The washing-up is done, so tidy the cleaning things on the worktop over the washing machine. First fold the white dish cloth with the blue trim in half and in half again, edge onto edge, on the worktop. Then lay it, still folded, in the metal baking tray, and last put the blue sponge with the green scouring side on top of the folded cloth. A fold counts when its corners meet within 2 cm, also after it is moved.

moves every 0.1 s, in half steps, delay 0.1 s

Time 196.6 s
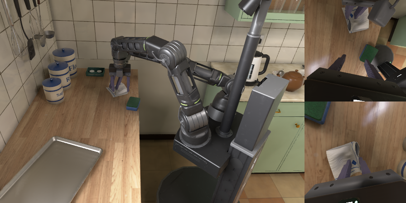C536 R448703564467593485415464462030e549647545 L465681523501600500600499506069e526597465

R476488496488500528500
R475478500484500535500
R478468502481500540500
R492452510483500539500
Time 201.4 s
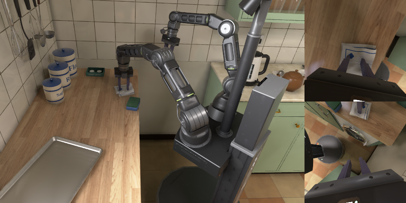C536 R532668604487598488426499567030e608598561 L468707568498600504598501518040e520617501

L560504509500520498500
L553504507501516498500
L543502506500512498500
L525486502500508498500
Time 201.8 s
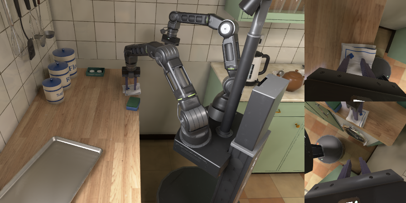C536 R532668604487598488426499567030e608598561 L477707570499600505600500507040e523614500

L512466499500504500520
L514450498500500506500
L527448499498498517500
L548460500495498538500
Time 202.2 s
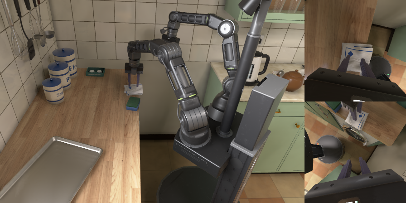C536 R532668604487598488426499567030e608598561 L482699570494600504600506505048e529609497

L567478504494498557500
L575494504492500568500
L571508503492500574500e659506532
L558526502492498574500e668542552
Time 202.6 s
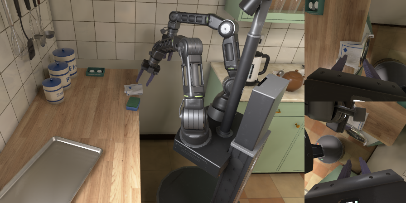C536 R532668604487598488426499567030e608598561 L497697571448586500585552504060e557604499

L544538501492498572500
L527536501494500557500
L516530498498500540500
L505518497499500521500
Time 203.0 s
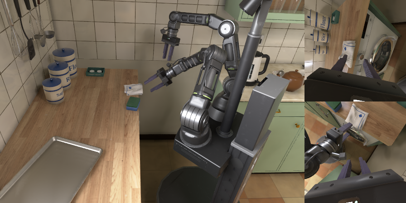C536 R532668605487598488426499567030e607598561 L504705572417556496556583503060e585619509

L501504498
hold
hold
hold
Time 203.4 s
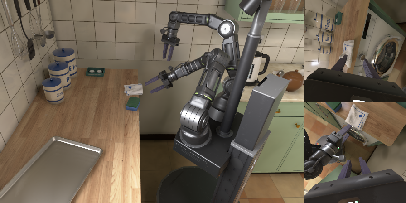C536 R532668604487598488426499567030e608598561 L504705572415553496553585502060e587621509

hold
L499500496
hold
hold
L501500498
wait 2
L484502496500498500505
L466506496
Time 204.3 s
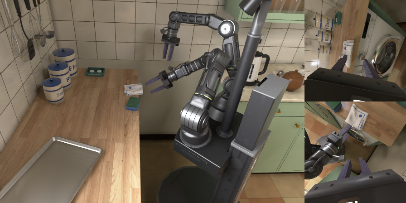C536 R532668605487598488426499567030e608598561 L504706572415553496553585502060e587621509

L453510495
L449510494500500502500
L451506494
L455502495502500500487
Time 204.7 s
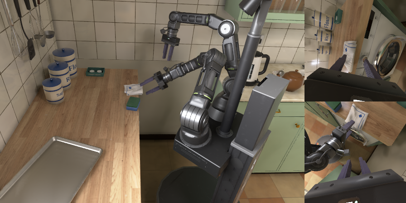C536 R532668605487598488426499567030e608598561 L495708571415553495553585503065e583623513

L462500495
L470496495500500500474
L486490495
L501486498500500500470
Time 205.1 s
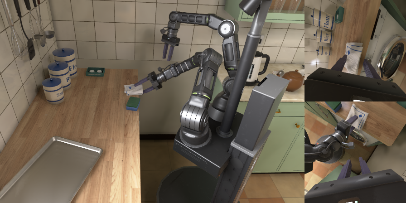C536 R532668605487598488426499567030e608598561 L486708571415553495553585503056e579623515

L510482498
L510482498500500502475
L508486498
L508492498500500500480
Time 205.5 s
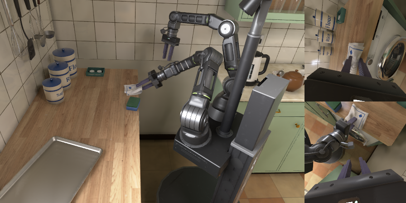C536 R532668604487598488426499567030e608598561 L487705571415553495553585503020e579621513

L508500498
L508506498
L508510498
L508512498
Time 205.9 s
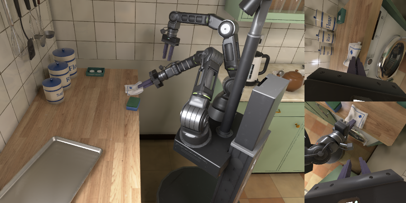C536 R532668605487598488426499567030e608598561 L489705571415553495552585503004e580622513

L506508499
hold
hold
hold
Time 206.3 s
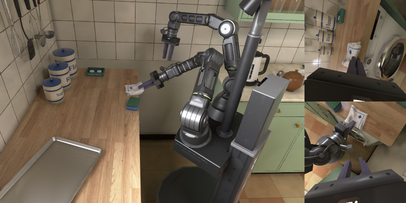C536 R532668604487598488426499567030e608598561 L490706571415552495552586503005e581622513

L499480496501502498500
L495456497
L491432496501504496500
L486416495
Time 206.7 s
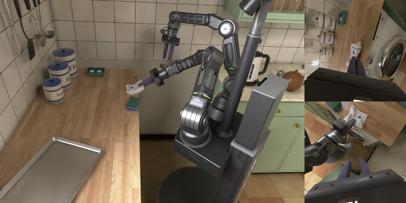C536 R532668605487598488426499567030e608598561 L489700571415553496553585502004e580619511

L486412493500504498500
L483414490
L475420473500504500500
L467432453500506498500
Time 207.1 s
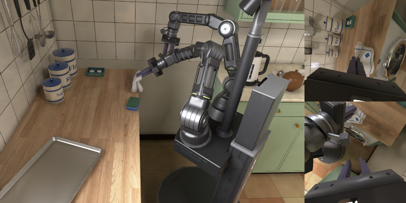C536 R532668605487598488426499567030e608598561 L484679569416555499555584500004e574606499

L454452425500506498500
L447472404500506498500
L444488393500506498500e480460422
L443496389500506498500e480468422
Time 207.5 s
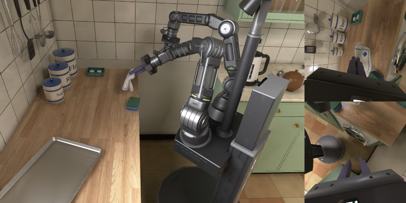C536 R532668604487598488426499567030e608598561 L473672550417556504556583497004e569596482

L443496389500506498500e474472420
L443496391500506498500e469478417
L443498391500504498500e471484419
L443498389500504498500e481490424
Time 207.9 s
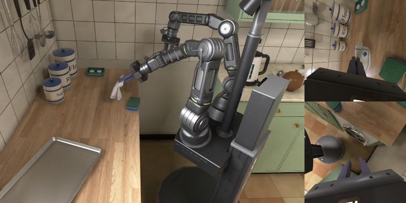C536 R532668604487598488426499567030e608598561 L462672529419558508558582494004e564592468

L443498389500506498500e500496442
L442498387500504498500e523500478
L442496387500504498500e530502505
L442494387500504498500e514502505
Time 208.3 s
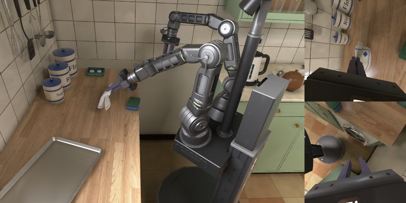C536 R532668604487598488426499567030e608598561 L447672502421560512559580491004e565590456

L443494389500504498500e487500481
L446494394500506500500e470498456
L465496426498504500500e476500461
L481496459e487502481
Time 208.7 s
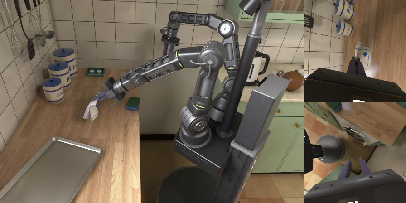C536 R532668604487598488426499567030e608598561 L436672483422561515560579489004e561590451

L490496476498500500500e494502491
L493496479e494500493
L493498479e495500497
L493500479500500498500e494500501
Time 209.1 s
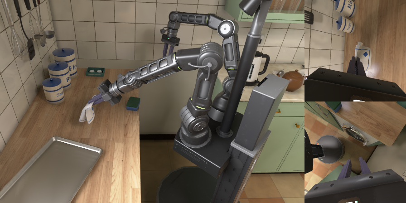C536 R532668604487598488426499567030e607598561 L433671478422561515560579488004e559591447

L493498479e495500505
L493498481500502500500e496498507
L493498479500502500500e494498508
L491498480e493500506
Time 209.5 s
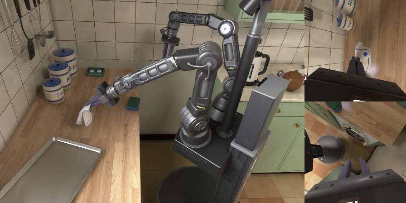C536 R532668604487598488426499567030e608598561 L431672473423562515560579488004e557590448

L491498480500502500500e493500506
L489498474e489500507
L485498467500502498500e485500506
L482500461500504498500e481500505
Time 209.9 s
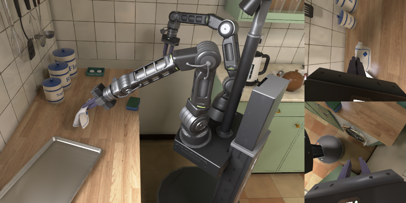C536 R532668604487598488426499567030e608598561 L428672468423562516561579487004e556590449

L479498460e478500502
L479498460e479502497
L476500453500504500500e471504493
L463504429e453506485
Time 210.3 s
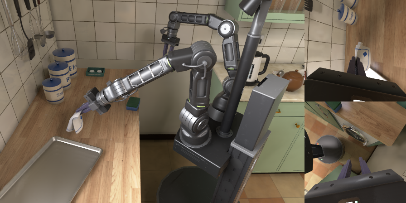C536 R532668604487598488426499567030e608598561 L423672459424563518561578486004e551591450

L452508407500504498500e438510476
L446510400500504498500e433518463
L446512400500504498500e436526444
L446514400500504500500e444534417
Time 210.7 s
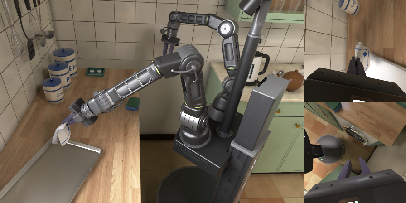C536 R532668604487598488426499567030e608598561 L412674440426564520562577484004e539593445

L446514402500504500500e457548389
L446512402500504500500e467564376
L448512400498502500500e469576386
L455520410498504500500e466578407
